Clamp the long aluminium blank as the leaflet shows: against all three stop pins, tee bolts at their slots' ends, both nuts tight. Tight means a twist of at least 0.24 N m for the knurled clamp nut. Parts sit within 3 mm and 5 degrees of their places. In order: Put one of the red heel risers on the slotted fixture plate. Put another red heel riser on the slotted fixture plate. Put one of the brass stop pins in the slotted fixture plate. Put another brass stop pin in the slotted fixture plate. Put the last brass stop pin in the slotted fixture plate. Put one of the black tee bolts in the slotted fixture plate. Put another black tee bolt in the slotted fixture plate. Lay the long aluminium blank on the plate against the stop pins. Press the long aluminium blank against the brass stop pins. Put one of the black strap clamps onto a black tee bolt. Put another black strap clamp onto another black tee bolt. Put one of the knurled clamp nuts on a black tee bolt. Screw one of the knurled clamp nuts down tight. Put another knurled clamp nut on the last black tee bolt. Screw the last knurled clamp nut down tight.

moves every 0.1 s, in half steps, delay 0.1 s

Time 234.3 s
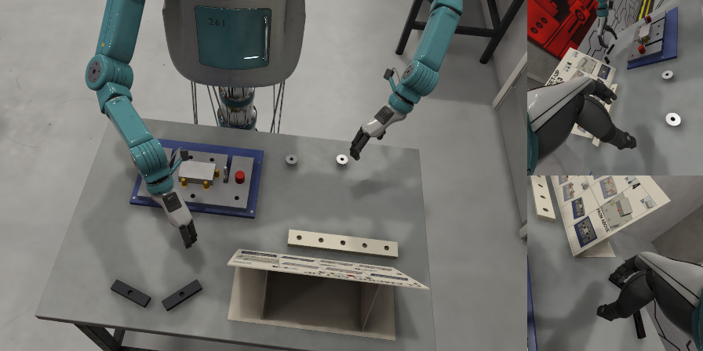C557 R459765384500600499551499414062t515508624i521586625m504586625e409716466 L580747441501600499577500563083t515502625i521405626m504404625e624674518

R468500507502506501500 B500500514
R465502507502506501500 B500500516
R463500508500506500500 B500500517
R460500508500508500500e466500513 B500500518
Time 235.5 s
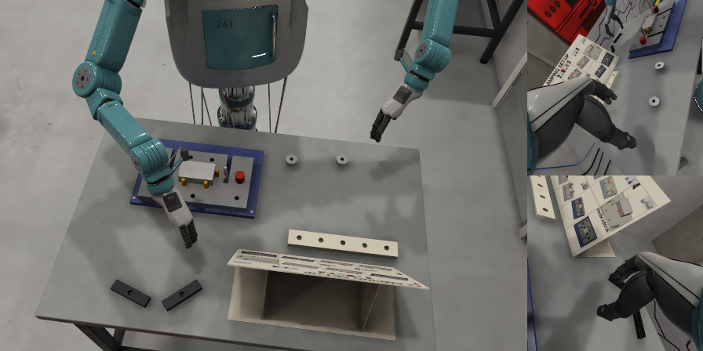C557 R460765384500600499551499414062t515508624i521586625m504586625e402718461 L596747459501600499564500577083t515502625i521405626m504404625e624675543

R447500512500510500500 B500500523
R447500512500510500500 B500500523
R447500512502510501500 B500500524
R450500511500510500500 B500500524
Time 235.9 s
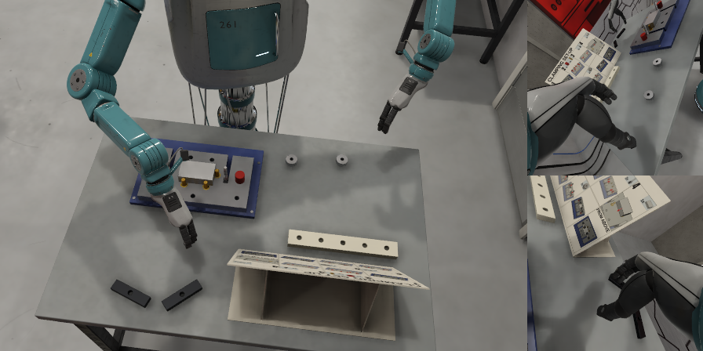C557 R460765384500600499551499414062t515508624i521586625m504586625e399717459 L601747467501600499558500581083t515502625i521405626m504404625e623675553

R451500510500510500500 B500500523
R451500510500508500500 B500500522
R453500511500508500500 B500500522
R453502511502508501500 B500500521
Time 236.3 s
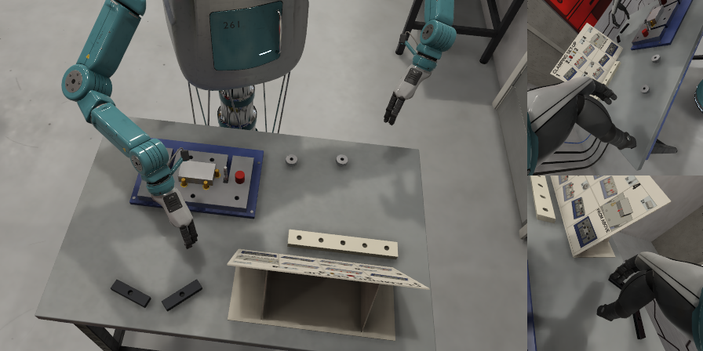C557 R460765384500600499551499414062t515508624i521586625m504586625e396716457 L605747475501600499553500585083t515502625i521405626m504404625e622675562

R457500509502508501500 B500500520
R460500508500508500500 B500500519
R463500508500508500500 B500500518
R464500506500508500500 B500500516
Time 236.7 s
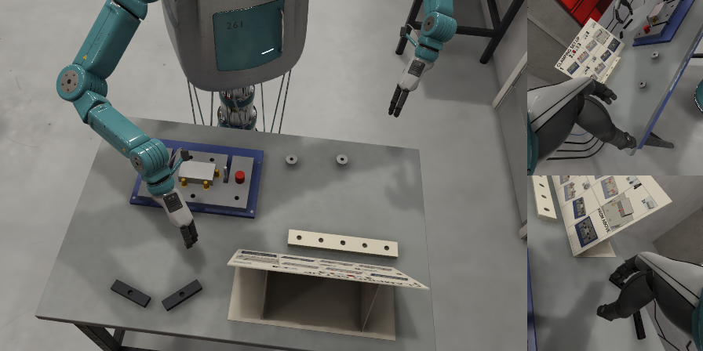C557 R460765384500600499551500414062t515508624i521586625m504586625e395714455 L609747482501600499548500588083t515502625i521405626m504404625e620675570

R468500507500506500500e473484510 B500500515
R471500506500506500500 B500500514
R474500506500506500500 B500500512
R477500505 B500500511
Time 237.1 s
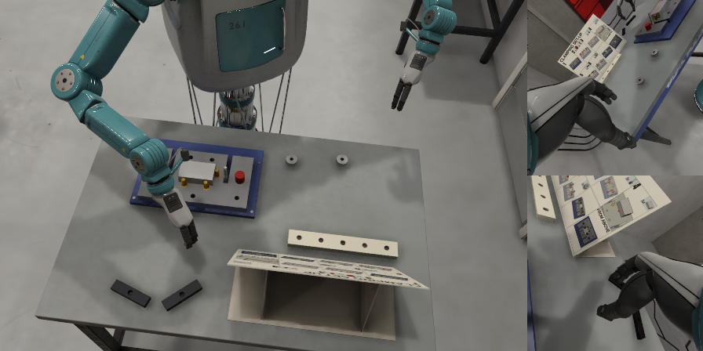C557 R460765384500600499551499414062t515508624i521586625m504586625e393711453 L611747488501600500544500590083t515502625i521405626m504404625e618675575

R480500503500504500500 B500500509
R483500503 B500500507
R489500502 B500500505
R492502501 B500500504
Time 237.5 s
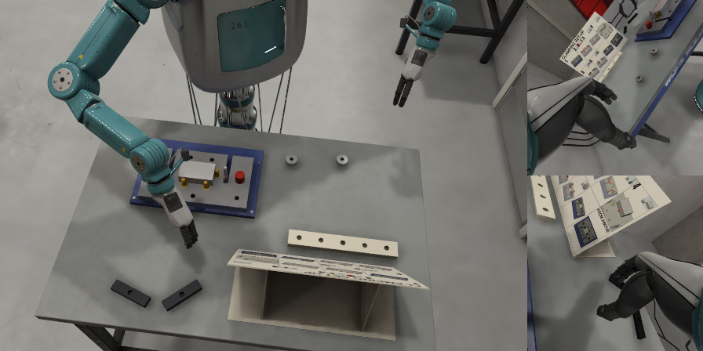C557 R460765384500600499551499414062t515508624i521586625m504586625e392710452 L612747490501600500542500591083t515502625i521405626m504404625e617675578

hold
R497500500500502500500
hold
hold
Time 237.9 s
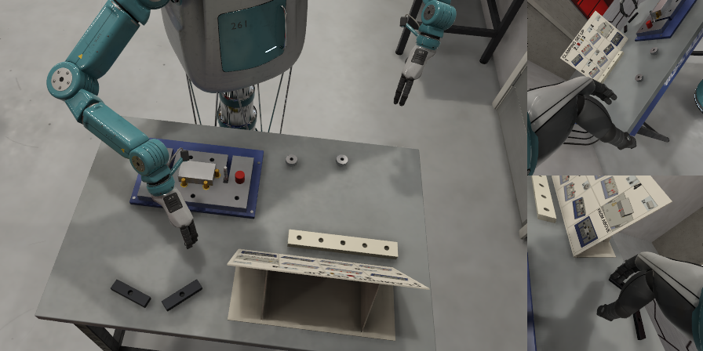C557 R460765384500600499551499414062t515508624i521586625m504586625e392709452 L612747491501600500541500591083t515502625i521405626m504404625e617675579

hold
R500506500 L500506500
R500518500e503526502 L500518500e500518500
R500536500e504550505 L500536500e500536500
R502550501e504560505 L500548500e501546498
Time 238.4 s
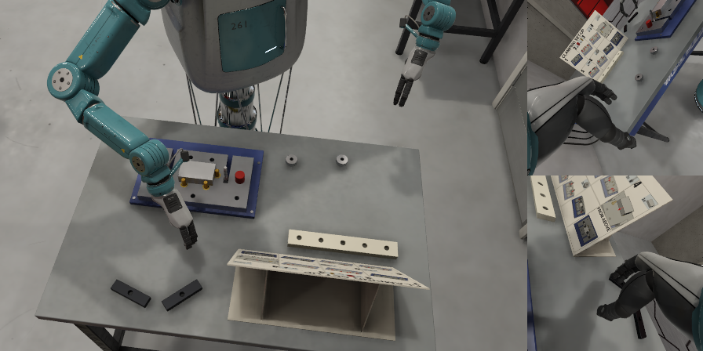C557 R460768384500600499551499414062t515508624i521586625m504586625e393715453 L612749491501600500541500591083t515502625i521405626m504404625e617678579

R501552498e505558503 L501552498e502546497
R500548500e503556502 L500550500e501544498
R500538500e500550503 L499538502e502542501
R500522500e499538502 L500520500e499530504
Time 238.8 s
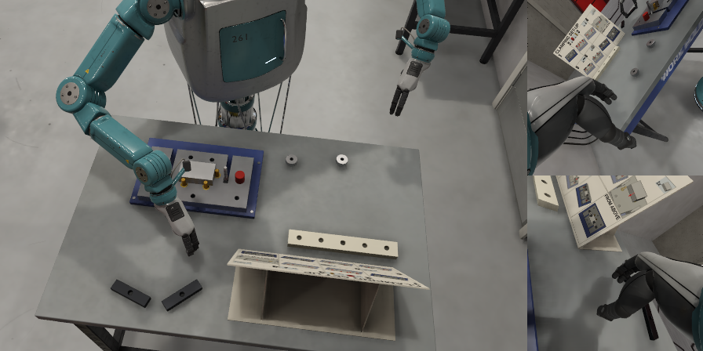C557 R460779384500600499551499414062t515508624i521586625m504586625e393726454 L612761491501600500541500591083t515502625i521405626m504404625e617688578

R500506500 L500506500
hold
hold
hold
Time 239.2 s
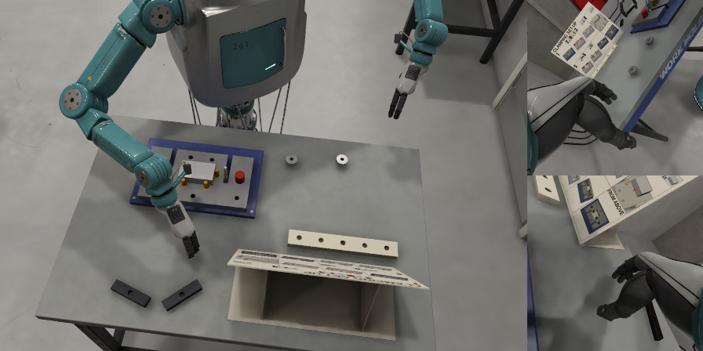C557 R460780384500600499551499414062t515508624i521586625m504586625e393728454 L612761491501600499541500591083t515502625i521405626m504404625e617689579

hold
R500502490m500499500
R499500477500498500500m500499500
R500500463t500504500i500497500
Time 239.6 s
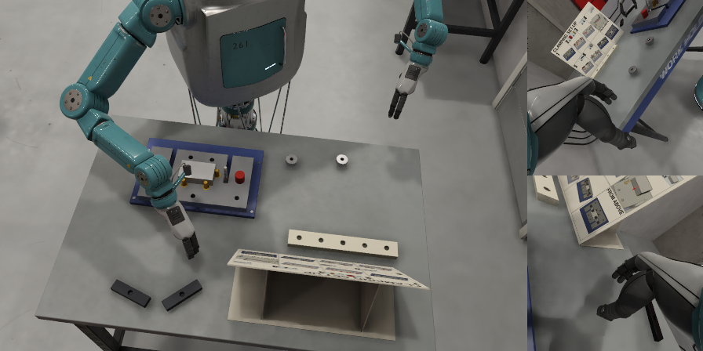C557 R460780382500600499551499414062t515508624i521586625m504585625e394729453 L612762491501600500541500591083t515502625i521405626m504404625e617689579

R500500448500498500500t500502500i500498500m500498500
R500502434500496500500t500503500
R499504426500494500500t500506500i500497500m500497500
R495504420500494500500t500501500i500499500m500499500
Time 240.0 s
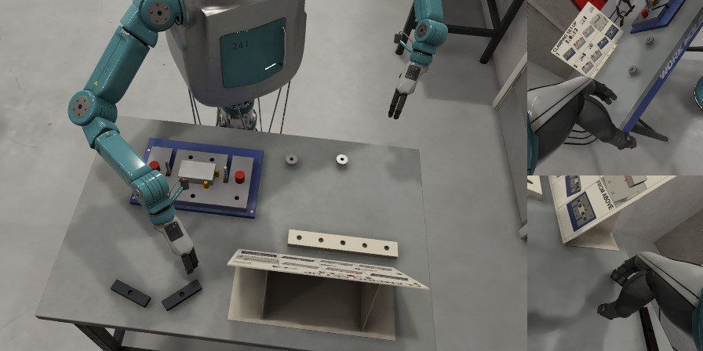C557 R460780369500600500554500416056t515512624i521583625m504583625e402729446 L612762491501600500541500591083t515502625i521405626m504404625e617689579

R497502419500496500500t500504500i500496500m500498500
R497502422500496500500t499500500i500498500m500498500
R497508432500496500500t500503500i500498500m500499500
R498522454t500499500m500499500
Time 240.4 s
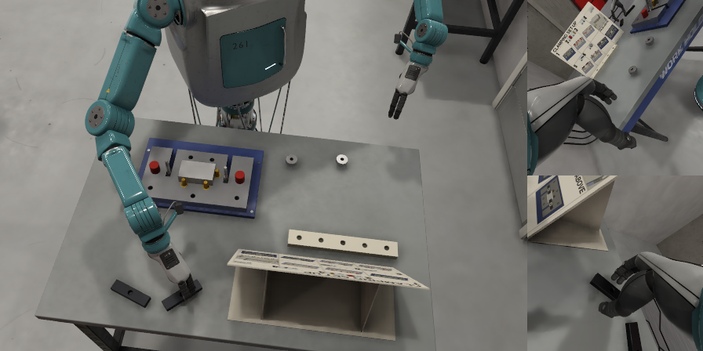C557 R459781353500600501557500418051t515514624i521580626m504581625e416727437 L612762491501600500541500591083t515502625i521405626m504404625e617689579

R497534476m500499500
R496534492
R498526499
R500516500i500501500
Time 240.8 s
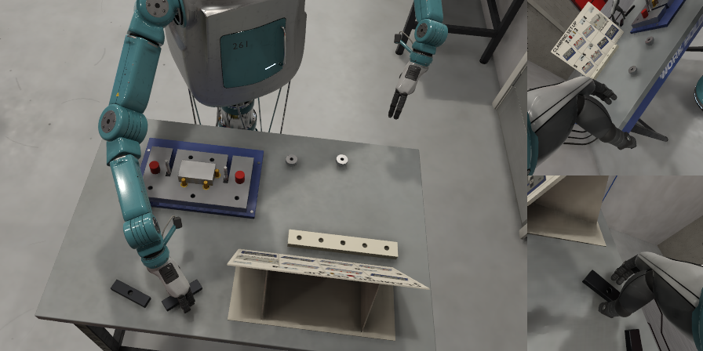C557 R459788350500600500557500418051t515514624i521580626m504581625e422727435 L612762491501600500541500591083t515502625i521405626m504404625e617689579

hold
hold
hold
Rt500505500i500495500m500495500
R502500501
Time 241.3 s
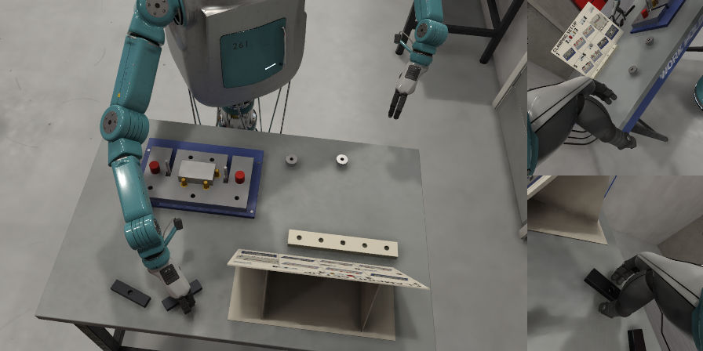C557 R459788350500600500557500418050t515514624i521579626m504579625e422727435 L612762491501600500541500591083t515502625i521405626m504404625e617689579

Rt500505500i500495500m500495500
Rt500504500i500495500m500495500
Rt500504500i500495500m500495500
Rt500504500i500494500m500495500
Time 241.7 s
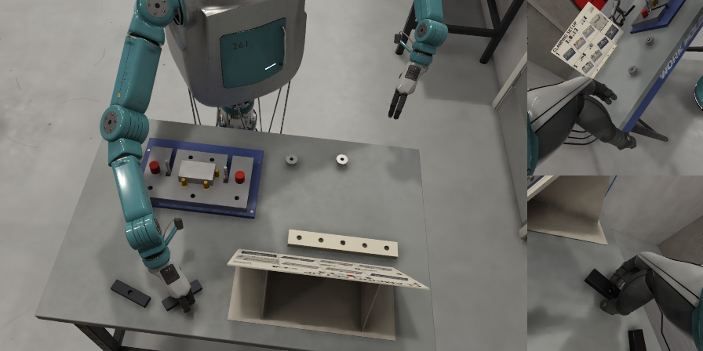C557 R459788350500600500557500418037t515520625i521572626m504572625e422727435 L612762491501600500541500591083t515502625i521405626m504404625e617689579

Rt500504500i500494500m500495500
Rt500504500i500494500m500495500
Rt500505500i500499500m500495500
Rt500505500m500501500
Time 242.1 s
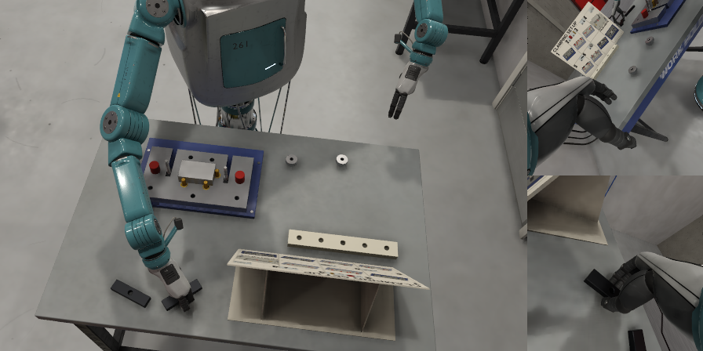C557 R459788350500600500557500418027t515525625i521567626m504567626e422727435 L612762491501600500541500591083t515502625i521405626m504404625e617689579

Rt500505500
Rt500505499i500494499m500497499
R502500501t501510497i500490498m500494499
Rt501515495i500488497m500492498
Rm500494498
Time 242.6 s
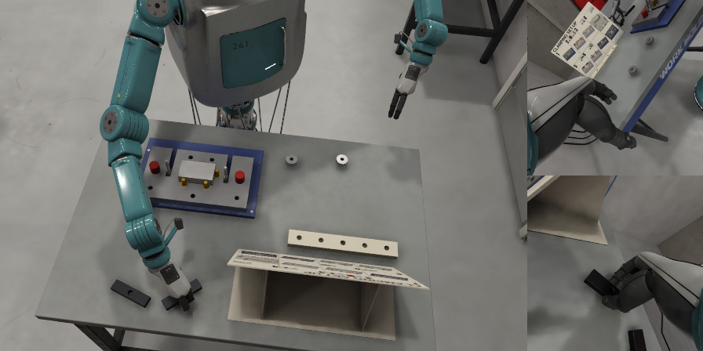C557 R459788350500600500557500418023t515527624i521565625m504566625e422727435 L612762491501600500541500591083t515502625i521405626m504404625e617689579

Rt501516495i500489497m500494498
hold
Rt501516496i499489497
R500498500
R500488500e503492500 L500492500e500492500
R500474500e508480503 L500476500e499478502
R501458498e512466504 L499460502e499464502
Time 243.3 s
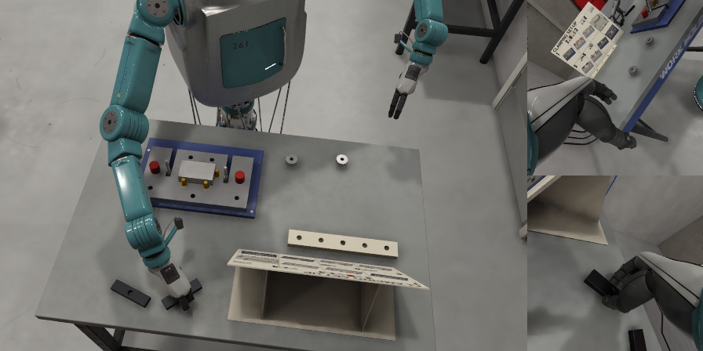C557 R459787350500600500557500418023t515527624i521565626m504566625e423726436 L612760491501600500541500591083t515502625i521405626m504404625e617687579

R500444500e509458504 L499450502e498456503
R500438500e507456505 L499446502e498454503
R500448500e508456503 L500452500e499456502
R500458500e510456503 L500460500e500460500
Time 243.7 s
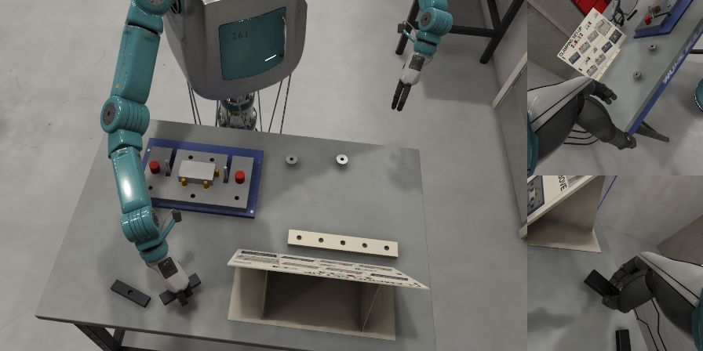C557 R459776350500600500557500418023t515527624i521565626m504566625e424716436 L612749491501600499541500591083t515502625i521405626m504404625e617678580

R501458498e510456503 L500460500e500460500
R501458498e510458503 L502460501e499462502
R500462500e509460501 L502464501e500464500
R500462500e508460503 L500466500e500464500
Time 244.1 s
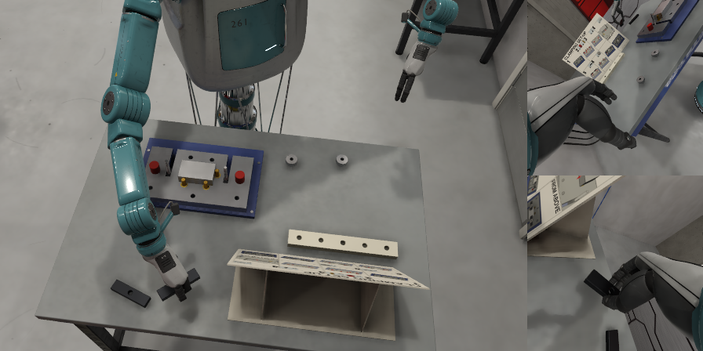C557 R459768350500600500557500418023t515527624i521565626m504566625e427708437 L612741491501600500541500591083t515502625i521405626m504404625e617670580

R500462500e510460503 L500464500e500464500
R500468500e513460502 L500470500e498466499
R499482502e516466502 L500482500e500476497
L500494500
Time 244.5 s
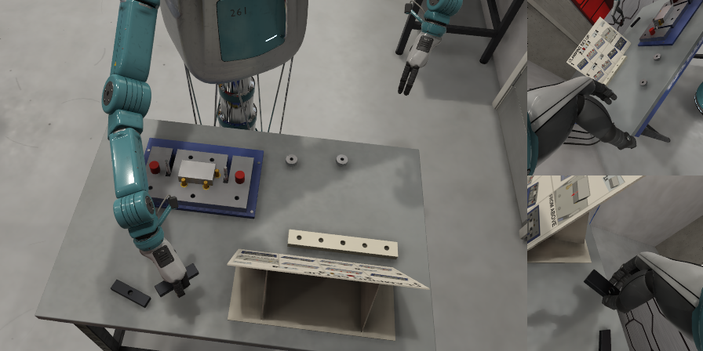C557 R459761350500600500557500418023t515527624i521565626m504566625e430700437 L612734491501600500541500591083t515502625i521405626m504404625e617663579

hold
hold
hold
hold
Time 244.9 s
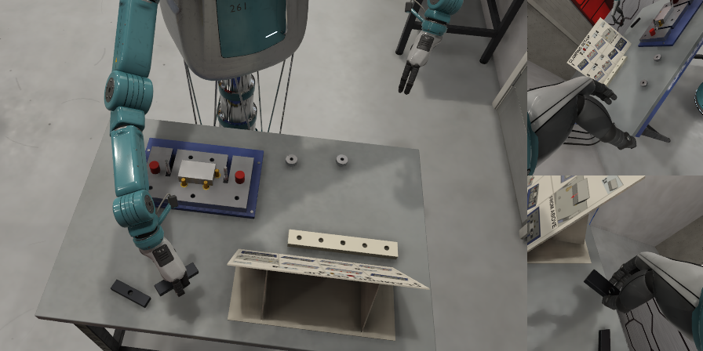C557 R459761350500600500557500418023t515527624i521565626m504566625e430699437 L612734491501600500541500591083t515502625i521405626m504404625e617663579

R504498508500502500500
R507498517500504500500
R508498530500508500500
R511496540500510500500
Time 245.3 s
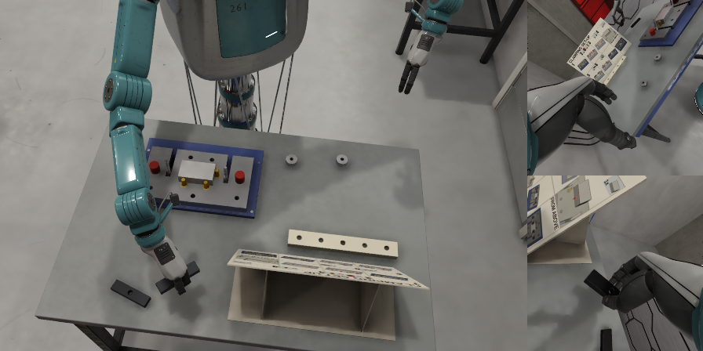C557 R460761353500600500554500416023t515527624i521565626m504566625e426704440 L612734491501600500541500591083t515502625i521405626m504404625e617663579

R516498550500512500500
R517498559500516500500
R519498563500516500500
R519498563500516500500
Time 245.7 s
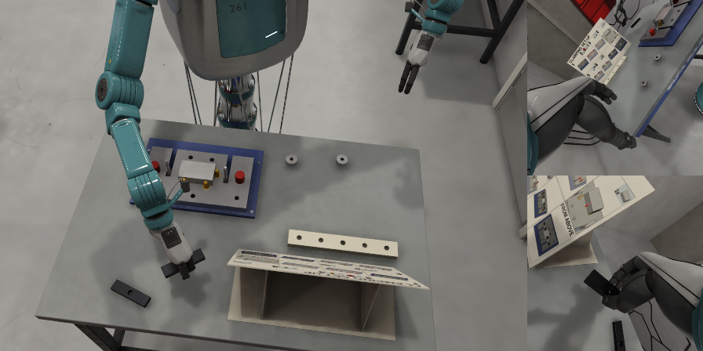C557 R463761363500600500546500411023t515527624i521565626m504566625e419712450 L612734491501600500541500591083t515502625i521405626m504404625e617663579

R519498563500516500500
R521500564501516498500
R522500562501516498500
R520500561500518500500
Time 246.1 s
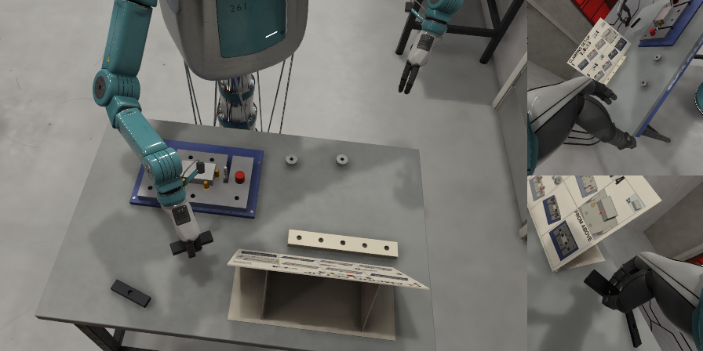C557 R467761377500600500535500406023t515527624i521565626m504566625e415719459 L612734491501600500541500591083t515502625i521405626m504404625e617663579

R519498563500518500500
R518496564500516500500
R519498563500516500500
R520500561502516501500
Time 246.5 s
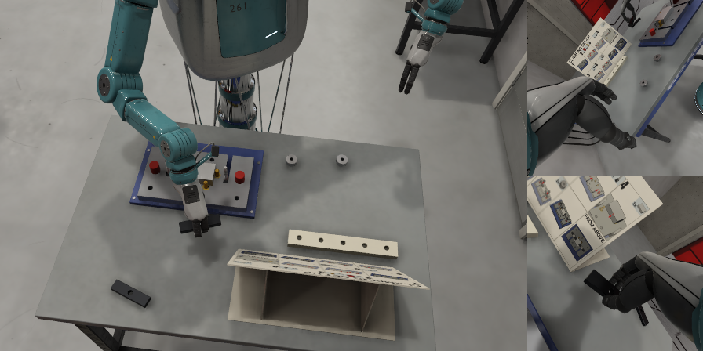C557 R471761390500600499523499403023t515527624i521565626m504566625e416724468 L612734491501600500541500591083t515502625i521405626m504404625e617663579

R522500562502516501500
R521498564500516500500
R519498563500516500500
R520498561500516500500
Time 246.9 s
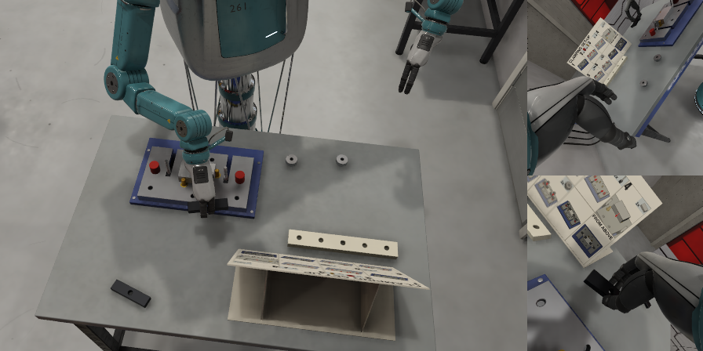C557 R475761403500600499511499401023t515527624i521565626m504566625e419728476 L612734491501600500541500591083t515502625i521405626m504404625e617663579

R521498560503516500500
R520496558502516501500
R519496560500516500500
R519498563500516500500
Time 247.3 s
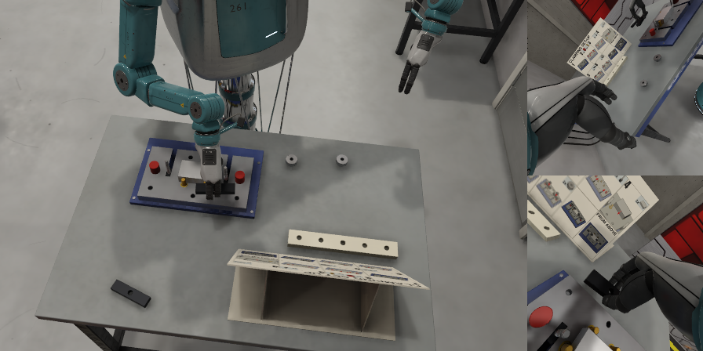C557 R479761416500600499499499400023t515527624i521565626m504566625e423732485 L612734491501600500541500591083t515502625i521405626m504404625e617663579

R516500556500516500500
R513502547502514501500
R510504541
R509504539
